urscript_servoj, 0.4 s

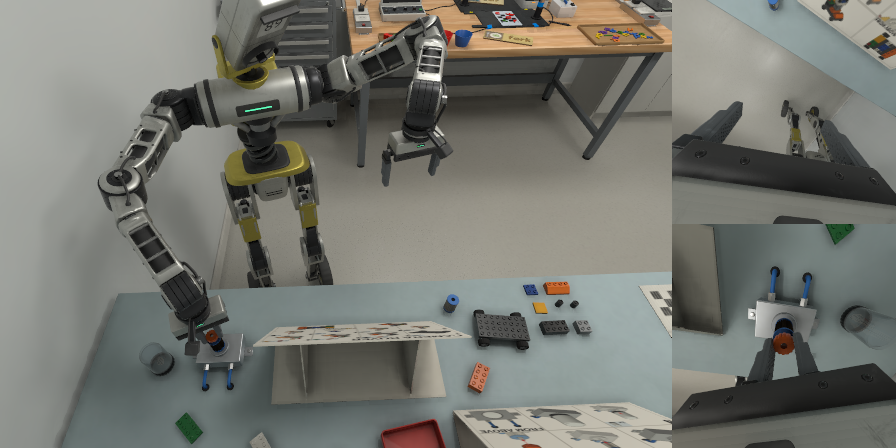R joints 90 27 -104 52 -81 79 -163, 592 -240 115, 0 0 -100, 12 -99 0, 26. L joints -38 132 48 91 122 -91 31, 446 300 344, 0 0 -100, 0 -100 0, 110. Torso joints 485. Base. Camera 1018 -55 958, -61 18 -77, 30 95 -1
servoj([1.5707, 0.4649, -1.8082, 0.9000, -1.4205, 1.3816, -2.8457]) # right
rq_move(194) # right
servoj([-0.6631, 2.3045, 0.8454, 1.5887, 2.1267, -1.5899, 0.5400]) # left
rq_move(0) # left
set_torso([0.485])
set_base([0.000, 0.000, 0.0000])

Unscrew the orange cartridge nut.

servoj([1.5742, 0.4672, -1.8157, 0.9061, -1.4172, 1.3788, -2.5477]) # right
rq_move(138) # right
servoj([-0.6634, 2.3038, 0.8450, 1.5895, 2.1263, -1.5896, 0.5406]) # left
